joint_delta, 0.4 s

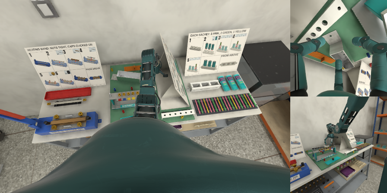R joints 10 37 63 -19 -78 -115, 620 -88 105, 11 27 -96, -34 91 22, 66, tips 0 -41 152, 36 21 152, -36 21 152. Torso joints 747. Base. Head -7 62. Camera 94 -8 823, 47 -6 -88, -12 -99 0

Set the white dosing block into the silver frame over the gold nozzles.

R509478477522668197501t500500500i500500500m500500500
